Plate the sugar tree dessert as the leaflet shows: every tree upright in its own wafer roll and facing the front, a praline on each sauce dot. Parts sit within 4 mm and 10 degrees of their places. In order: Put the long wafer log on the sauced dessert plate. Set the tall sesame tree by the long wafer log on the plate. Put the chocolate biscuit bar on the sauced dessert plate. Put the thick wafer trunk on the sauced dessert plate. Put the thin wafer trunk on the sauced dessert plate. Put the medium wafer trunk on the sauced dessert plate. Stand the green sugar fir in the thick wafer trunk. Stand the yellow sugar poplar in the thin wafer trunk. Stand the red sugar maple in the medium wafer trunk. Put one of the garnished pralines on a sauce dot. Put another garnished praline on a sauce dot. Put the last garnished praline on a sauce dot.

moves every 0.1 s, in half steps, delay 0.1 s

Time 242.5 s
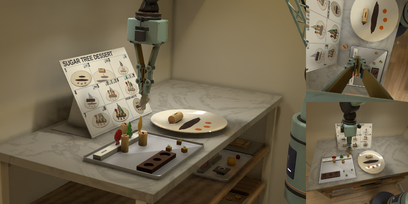C515 R499606687499600501588501452001e593456707

R545500573
R545500571
R545502571
R543500571
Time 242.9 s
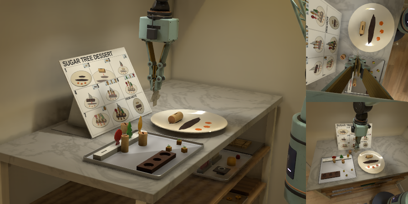C515 R509606703499600501588501452001e601451714

R541504571
R545508571
R545512571
R547514573
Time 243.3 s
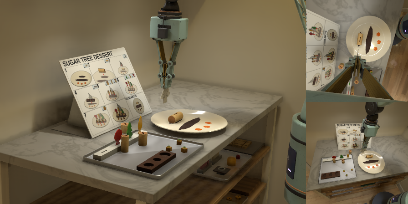C515 R519607718499600501588501452001e607448721

R543518573
R539522568
R529534549
R515544528
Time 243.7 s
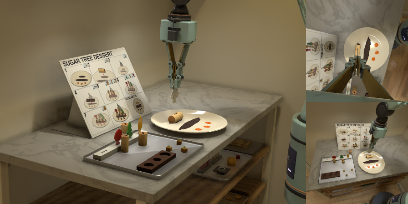C515 R528612733499600500588501452001e612446727

R505542511
R500530502
R500516500
hold
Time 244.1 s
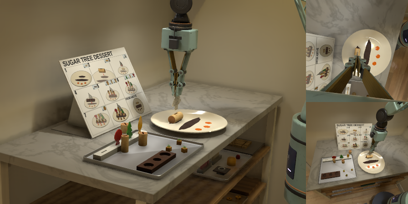C515 R529620735501600502588500452001e607448729

hold
hold
R500504500
R500506500
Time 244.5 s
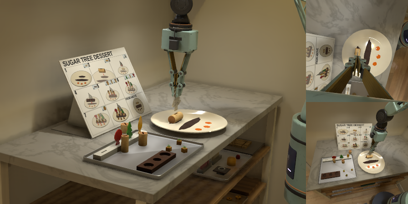C515 R529620735500600502588501452001e606448729

R500508500
R502508500
R500508500
R500506500
